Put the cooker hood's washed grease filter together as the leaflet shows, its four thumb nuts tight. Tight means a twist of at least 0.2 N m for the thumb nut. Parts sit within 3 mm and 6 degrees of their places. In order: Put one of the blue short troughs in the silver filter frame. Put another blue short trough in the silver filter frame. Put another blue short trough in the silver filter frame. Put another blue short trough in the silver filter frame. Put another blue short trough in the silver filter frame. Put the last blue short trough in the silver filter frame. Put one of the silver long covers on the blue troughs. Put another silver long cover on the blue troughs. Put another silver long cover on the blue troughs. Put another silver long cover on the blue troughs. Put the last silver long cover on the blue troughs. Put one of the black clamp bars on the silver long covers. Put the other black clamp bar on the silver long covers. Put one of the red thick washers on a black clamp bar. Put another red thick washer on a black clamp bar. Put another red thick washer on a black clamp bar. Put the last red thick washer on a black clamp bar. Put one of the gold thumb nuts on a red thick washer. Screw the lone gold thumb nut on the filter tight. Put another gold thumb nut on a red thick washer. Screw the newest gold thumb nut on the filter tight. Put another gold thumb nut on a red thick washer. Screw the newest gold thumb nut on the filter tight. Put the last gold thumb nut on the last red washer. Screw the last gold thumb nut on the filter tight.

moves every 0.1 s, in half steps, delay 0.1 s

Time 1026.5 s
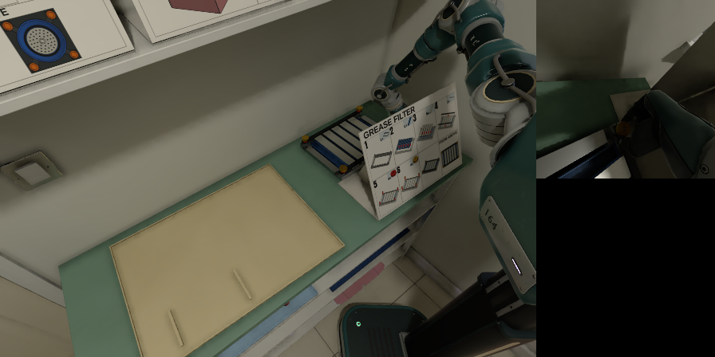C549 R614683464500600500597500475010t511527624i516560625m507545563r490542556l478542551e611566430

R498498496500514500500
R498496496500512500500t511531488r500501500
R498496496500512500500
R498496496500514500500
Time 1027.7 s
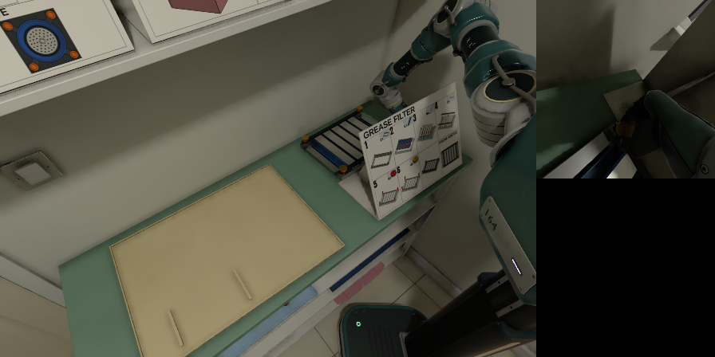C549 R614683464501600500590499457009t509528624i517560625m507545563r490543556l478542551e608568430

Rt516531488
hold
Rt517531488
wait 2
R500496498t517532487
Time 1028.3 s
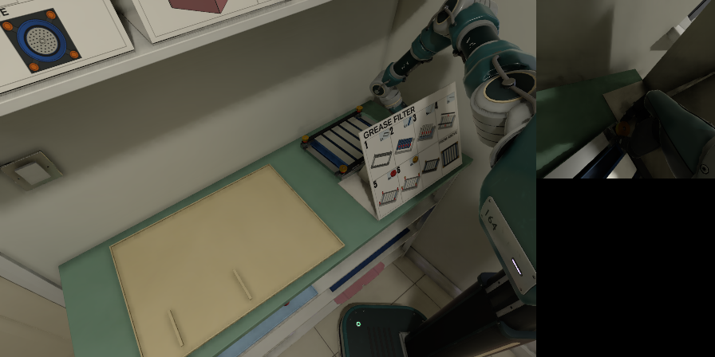C549 R614683464501600500590499457010t511528624i517560626m507545563r490543556l478542551e608568430

hold
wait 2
R500498498
hold
hold
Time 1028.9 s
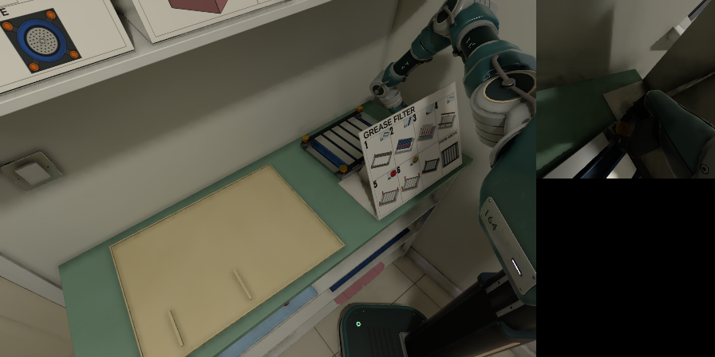C549 R614683464501600500590499457010t513527624i517561626m507545563r490543556l478542551e608568430

hold
Rt516533487i504472487
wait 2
Ri505473488
R500498498500504500500
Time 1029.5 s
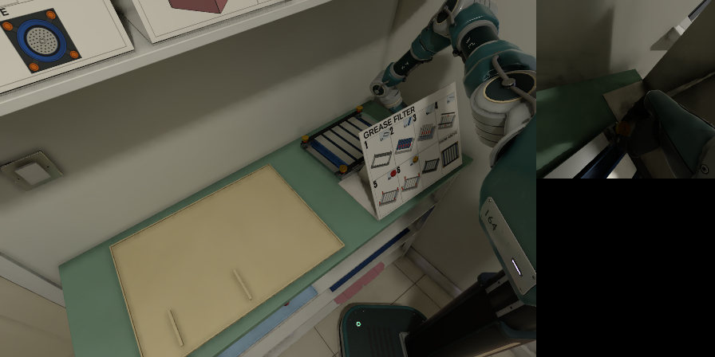C549 R614683464500600500590499457010t517527624i515561625m507545563r490543556l478542551e608568430

R500498498500508500500t510532487
R500496498502512500500e482504502
R500496498502514500500e480504504
R500498498500516500500i504471487
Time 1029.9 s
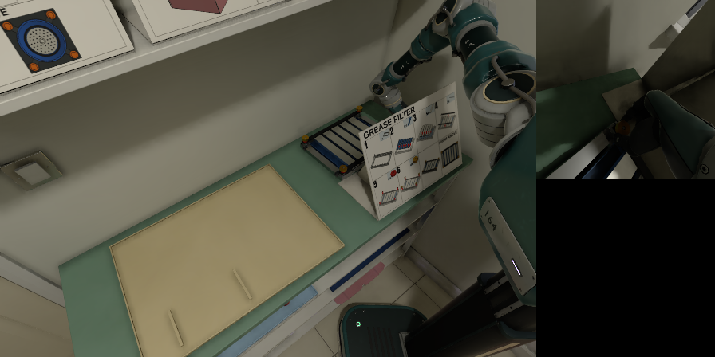C549 R613683464500600500588500453010t518527624i517561626m507545563r490543556l478542551e607568430

R500498498500516500500
R500498498500514500500
R502498498500514500500
R502498498500514500500
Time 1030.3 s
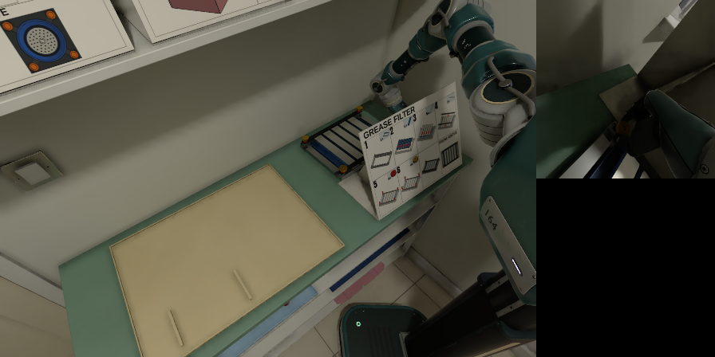C549 R613683464500600500584500445010t517527624i516561626m507545563r490543556l478542551e606569431

R500498498500514500500
R500498498500514500500
R500498498502514500500
R500498498502514500500
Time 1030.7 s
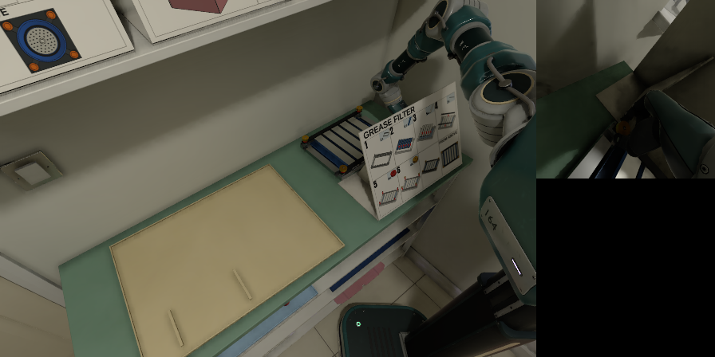C549 R613683464500600499578499438010t517527624i516561626m507545563r490543556l478542551e604570431

hold
hold
Rt509531487i505472487
hold
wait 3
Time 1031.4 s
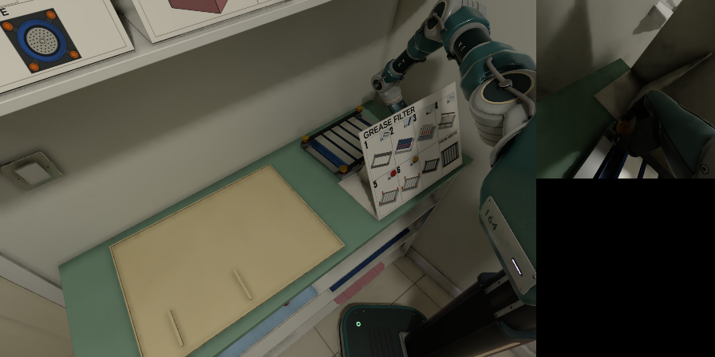C549 R613683464500600500575500434010t517528624i516562626m507545563r490543556l478542551e604570431

R502496496
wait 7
Rt508531488i505471487
hold
hold
hold
Ri506470486
hold
Ri506471487
hold
Rt506520494i503482493
Rt501503499i500497499
Rt500499500i500501500
Rt501499500i500501500
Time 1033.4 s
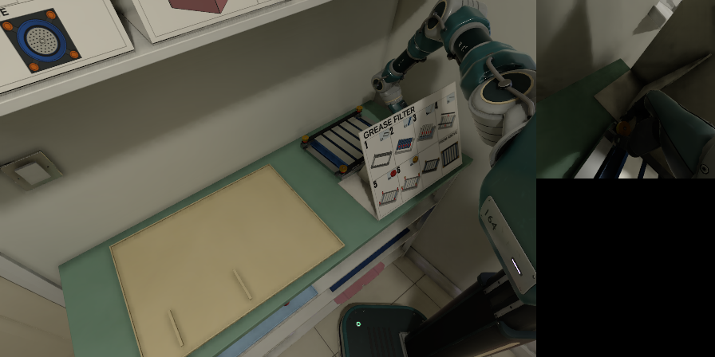C549 R614683464500600500575500434011t515527624i515562626m507545563r490543556l478542551e604570431

Rt501499500i500502500
Rt501498500i499502500
Rt501494500i500509500m500499503r500499502l500498502
Rt501493500m500500504r500497504l500499502
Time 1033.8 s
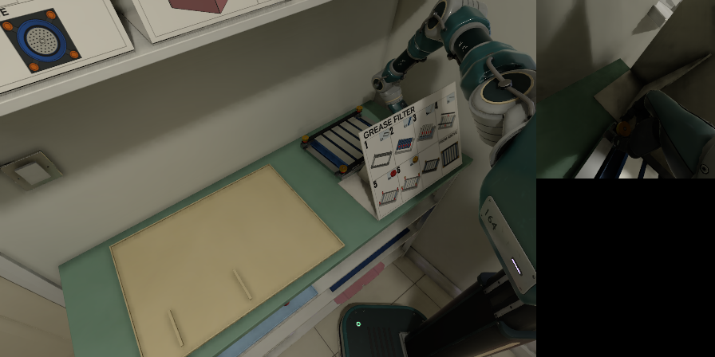C549 R614683464500600500575500433016t515524624i515565626m507545563r490543556l478542551e604570431

Rt500497500m500498506r500498506l501498505
Rt499501500m500499507r500500504l501499503
R498498496500498500500m499500506r500500503l501498504
R498498496500494500500m499501505r500500502l501498503
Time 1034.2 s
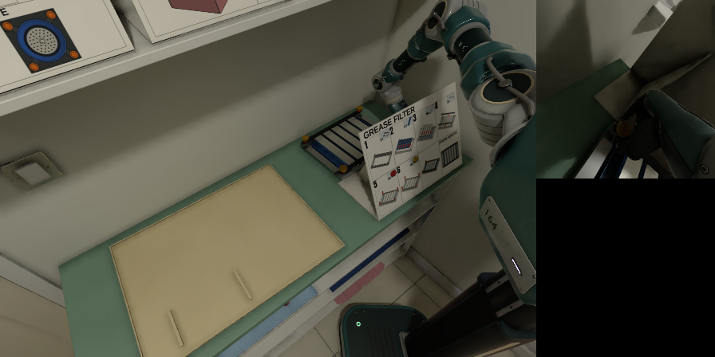C549 R614683464500600500575500433022t515520624i515572626m507543570r490541562l478540555e604570431

R500496496500490500500r500500502
R500496496500486500500r500500502l500500502
R500496496500488500500r500500502
hold
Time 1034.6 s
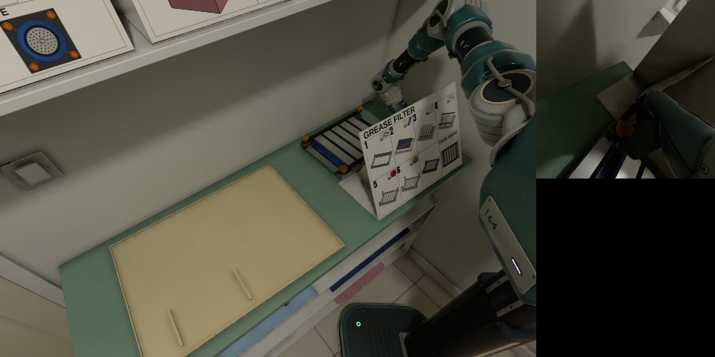C549 R613683464500600500580500439022t515521624i515573626m506543574r490541564l479538559e605569431

R500498496500498500500
Rl500500501
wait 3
R502498496
hold
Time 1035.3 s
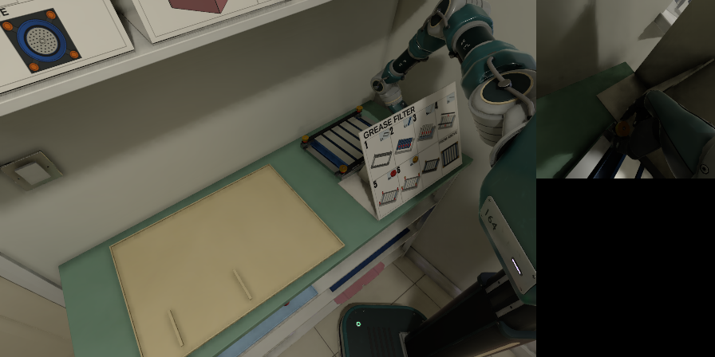C549 R613683464500600500581500441022t515521624i515573626m506544574r490541565l478539560e605569431

hold
hold
R496482496500496500500e498494500
R490468496500492500500
R470460499500484500500
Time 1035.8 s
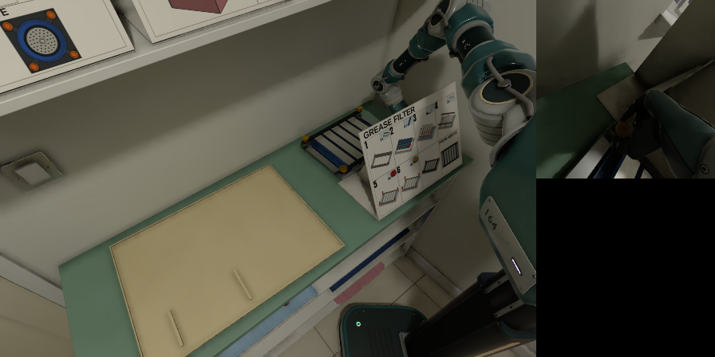C549 R613682464500600500581500442022t515521624i515573626m506544574r490541565l478539560e606568430

R444458501500480500500
R426462503500476500500
R418470503500476500500
R418474499500476500500
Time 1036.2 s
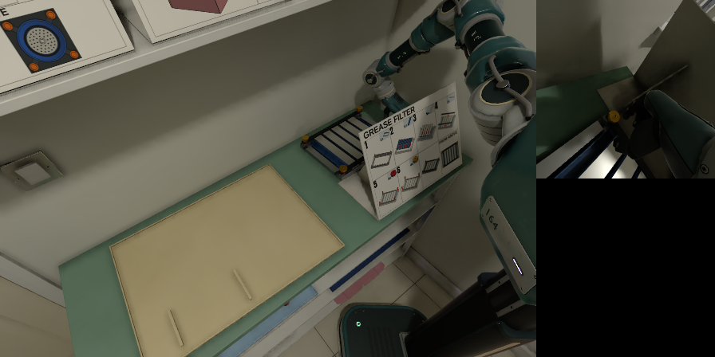C549 R603674465500600500589500453022t515521624i515573626m506544574r490541566l478539560e609564430

R422478495500474500500
R432484487500470500500
R440490481500468500500
R444492479500468500500
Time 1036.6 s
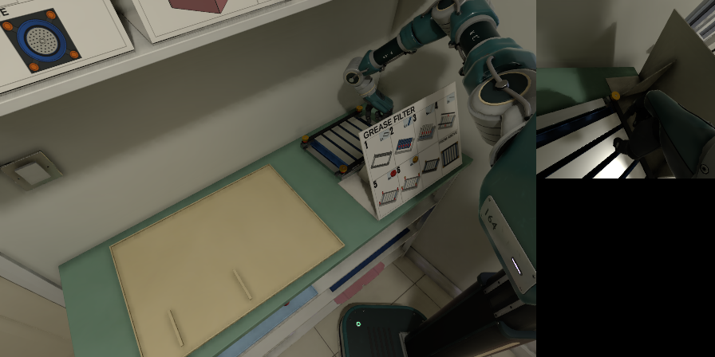C549 R587669464500600499596500472022t515521624i515573626m506544574r490541566l478539560e606565430

R446494477500466502500
R446496475500466502500
R448496475502466500500
R446496475502468500500
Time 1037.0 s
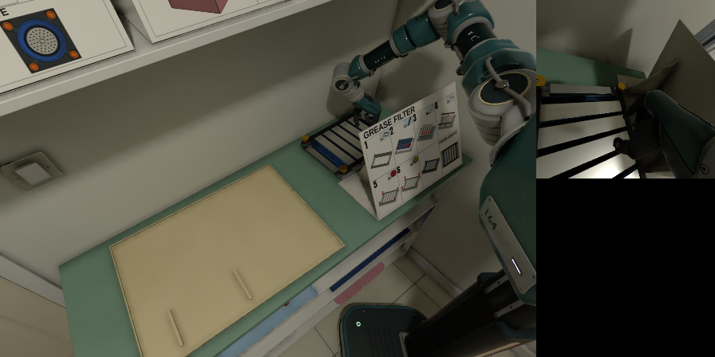C549 R575668460500600499600500496022t515521624i515573626m506544574r490541566l478539560e604566431

R444496473500468500500
R444496475500466500500
R448494479500468500500
R460496483500476500500
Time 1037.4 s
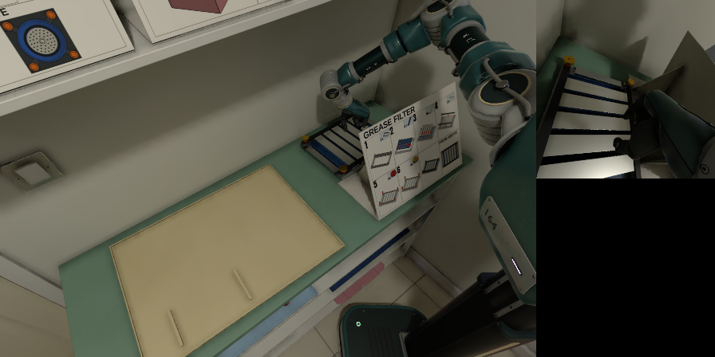C549 R563667455500600500598500521022t515521624i515573626m506544574r490541566l478539560e600569431

R476498486500484500500
R490498492
R498498496
hold
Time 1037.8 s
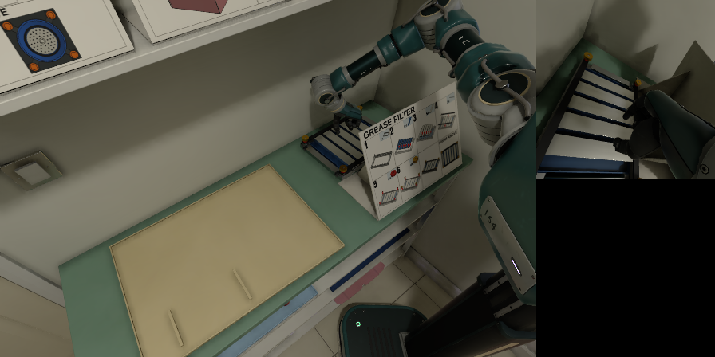C549 R556667453501600500594500534022t515521624i515573626m506544574r490541566l478539560e597570431

hold
hold
hold
R504498500
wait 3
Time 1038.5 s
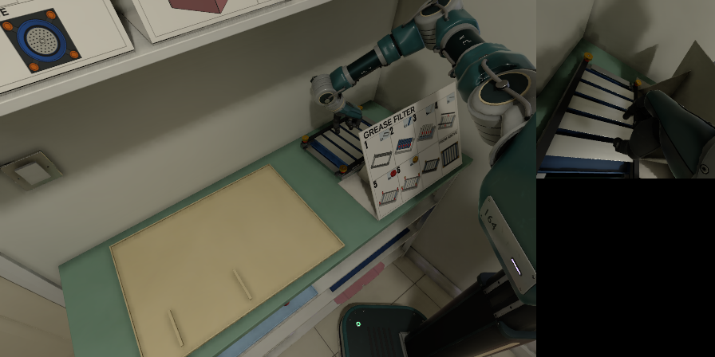C549 R557667453500600500594500533022t515521624i515573626m506544574r490541566l478539560e598570431

R490492488500494500500t500495500i499505500
R478484476500486502500t500490500i499510500
R459474463502476502500t500485500i500515500
R447466455502470500500t500483500i500517499
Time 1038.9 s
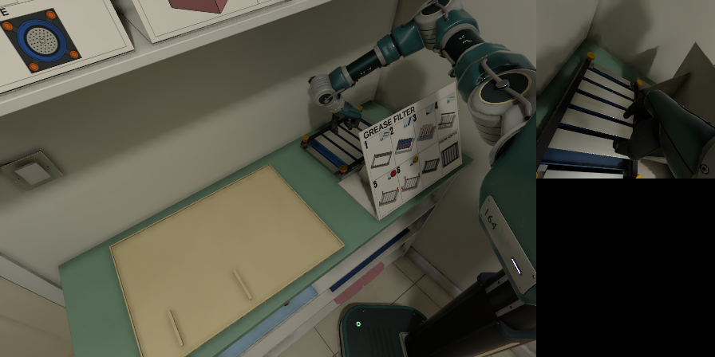C549 R554665451500600499593500538029t515517624i515578626m506544574r490541566l478539560e597570431

R445466449500466500500t500482500i500517499
R451472451500466500500t500482498i500516498
R457480451500466500500t500487498i500511498
R461484449500466500500
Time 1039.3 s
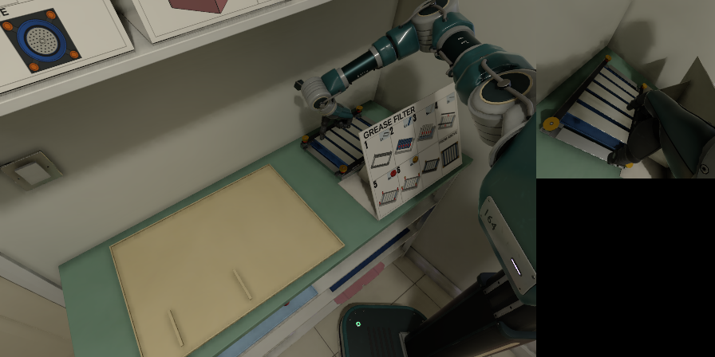C549 R543659442500600500581500559062t515495624i515600625m506544574r490541566l478539560e595572431

R465488447500466500500
R469490449500468500500
R469492449500468502500
R469492449500466500500
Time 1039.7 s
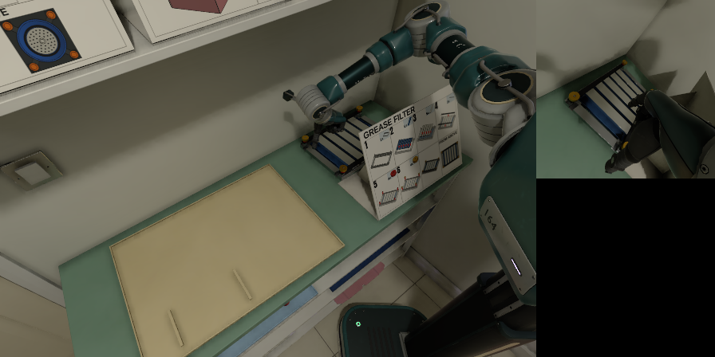C549 R535656431500600500564500577072t515487623i515605623m506544574r490541566l478539560e591575431

R469490449500466500500
R467488449500466500500
R467488451500466500500
R467490451500466502500
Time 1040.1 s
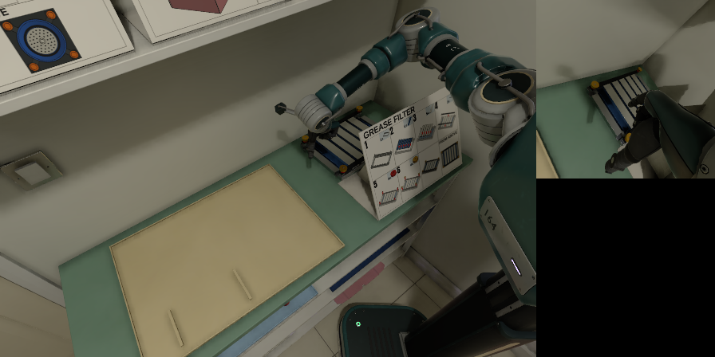C549 R528654421500600500543500590072t515487623i515605623m506544574r490541566l478539560e586578431

R469490449500466502500
R469488449500466500500e474506496
R469488449500466500500
R469488449500468500500
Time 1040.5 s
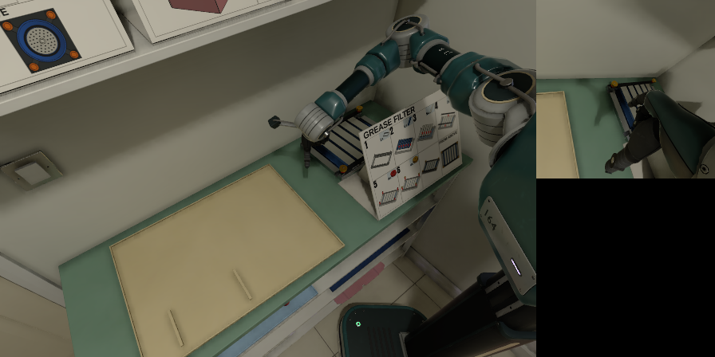C549 R520652410500600500519500598072t515487623i515605623m506544574r490541566l478539560e580580430

R473490448500468500500
R471490450500466500500
R469490451500466500500
R469490453500468502500
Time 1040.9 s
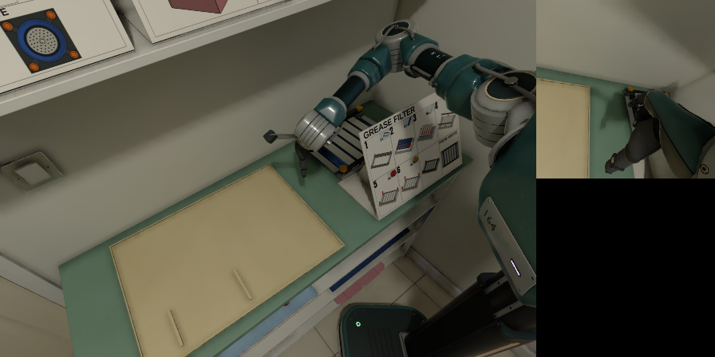C549 R513650400500600500494500600072t515487623i515605623m506544574r490541566l478539560e574583428

R477492462500476502500
R488494476500484500500
R496498488
hold
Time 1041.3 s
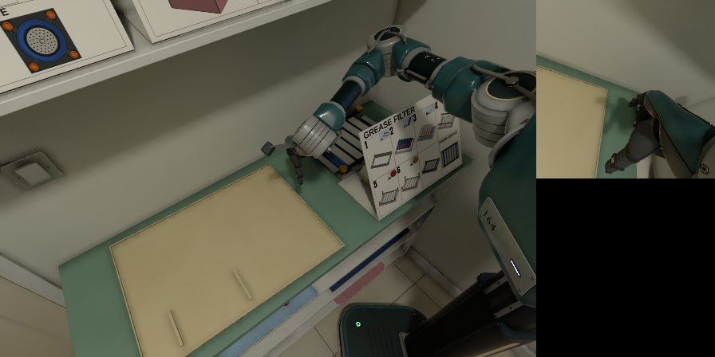C549 R508649393500600500476500597072t515487623i515605623m506544574r490541566l478539560e569584427

hold
R502498498
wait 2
E493501
E472503
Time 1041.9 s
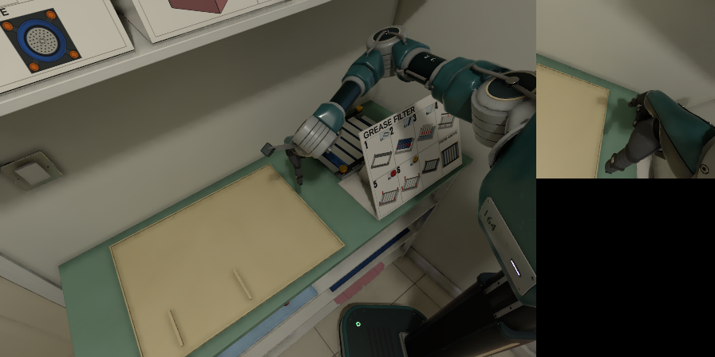C549 R508649392500600500475500597072t515487623i515605623m506544574r490541566l478539560e569585427

E441507
E408510
E379513
E359515
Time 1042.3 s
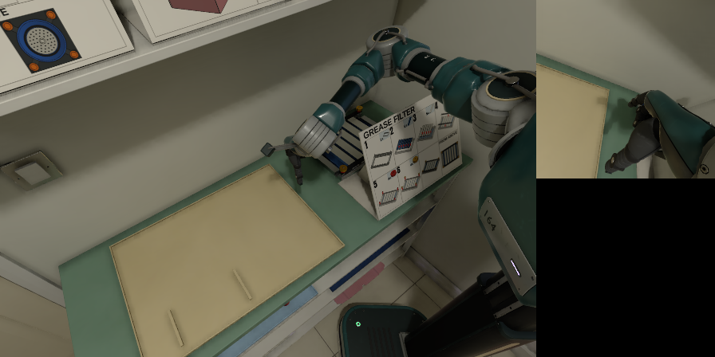C549 R508649392500600500475500597072t515487623i515605623m506544574r490541566l478539560e569585427

E350516
E353516
E369514
E396511
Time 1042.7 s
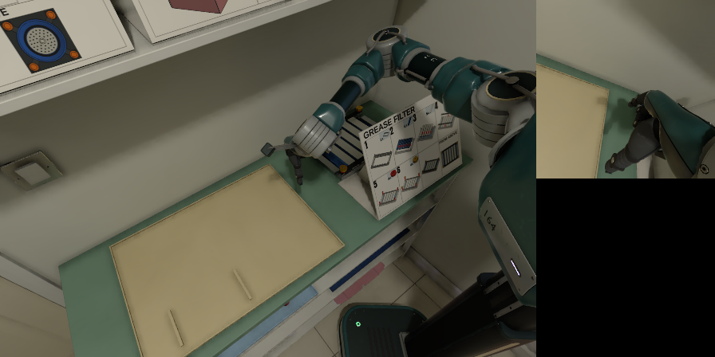C549 R508649392500600500475500597072t515487623i515605623m506544574r490541566l478539560e569585427

E431508
hold
hold
hold
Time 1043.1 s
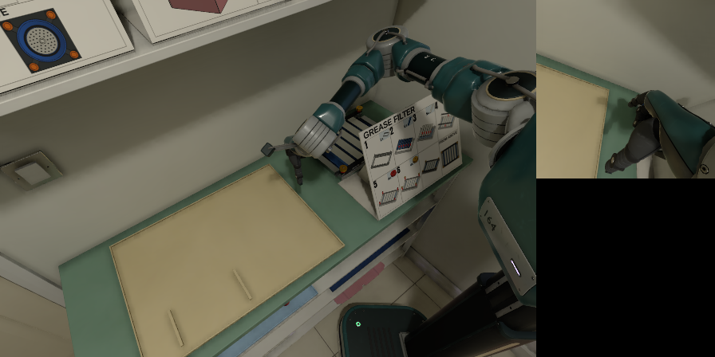C549 R508648392500600500475500597072t515487623i515605623m506544574r490541566l478539560e569585427

hold
hold
hold
hold
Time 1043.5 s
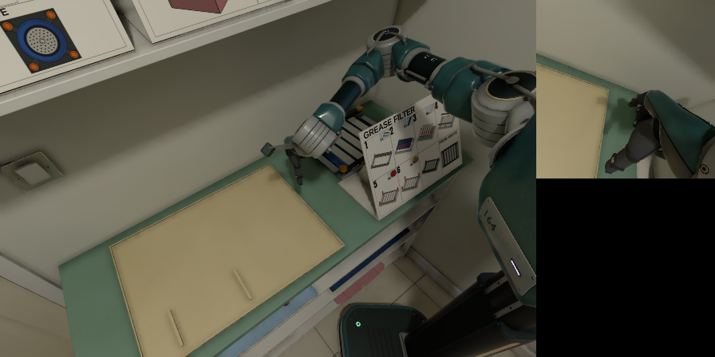C549 R508649392500600500475500597072t515487623i515605623m506544574r490541566l478539560e569585427

hold
hold
hold
hold
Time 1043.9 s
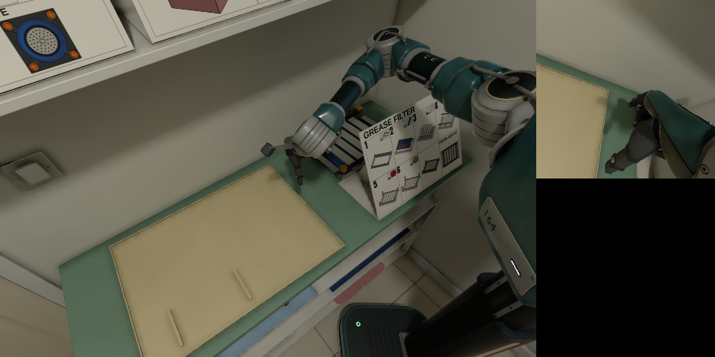C549 R508649392500600500475500597072t515487623i515605623m506544574r490541566l478539560e569585427

hold
hold
hold
hold
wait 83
done
